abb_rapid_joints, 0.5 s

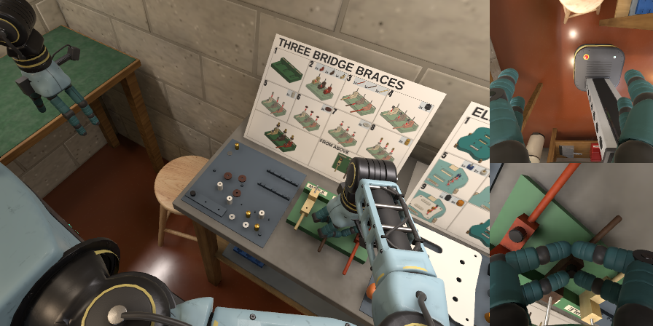R joints 80 71 -96 94 85 -75 -107, 465 -388 890, 0 0 -100, -66 75 0, 0, tips 19 -7 109, 19 7 109, -19 10 110, -19 -10 110. L joints -7 126 13 140 -62 66 -39, 318 250 1047, 0 0 -100, 0 -100 0, 112, tips 19 66 131, 19 -66 131, -19 -66 131, -19 66 131. Torso joints 728. Base. Camera 93 -344 1553, 51 29 -81, 52 -86 2
T_ROB_R: MoveAbsJ [79.9,70.6,-95.9,94.4,85.4,-74.9,-106.8], vmax, fine, tool0;
T_ROB_R: g_MoveTo 0.0;
T_ROB_R: Set_thumb [18.6,-7.2,109.4];
T_ROB_R: Set_index [18.6,7.5,109.1];
T_ROB_R: Set_middle [-18.6,10.0,109.9];
T_ROB_R: Set_ring [-18.6,-10.0,109.9];
T_ROB_L: MoveAbsJ [-6.7,126.4,13.2,140.2,-61.8,65.9,-39.4], vmax, fine, tool0;
T_ROB_L: g_MoveTo 111.7;
T_ROB_L: Set_thumb [18.6,66.1,131.0];
T_ROB_L: Set_index [18.6,-66.1,131.0];
T_ROB_L: Set_middle [-18.6,-66.1,131.0];
T_ROB_L: Set_ring [-18.6,66.1,131.0];
Set_torso [728.2];
Set_base [0.0,0.0,0.0];

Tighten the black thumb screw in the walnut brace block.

T_ROB_R: MoveAbsJ [80.7,70.3,-97.1,97.1,84.6,-74.9,-57.8], vmax, fine, tool0;
T_ROB_R: Set_thumb [18.6,-5.2,106.8];
T_ROB_R: Set_index [18.6,4.1,106.3];
T_ROB_R: Set_middle [-18.6,5.1,105.9];
T_ROB_R: Set_ring [-18.6,-5.0,105.9];
T_ROB_L: MoveAbsJ [-6.7,126.4,13.3,140.1,-61.7,66.0,-39.5], vmax, fine, tool0;
Set_base [0.0,-0.1,0.0];
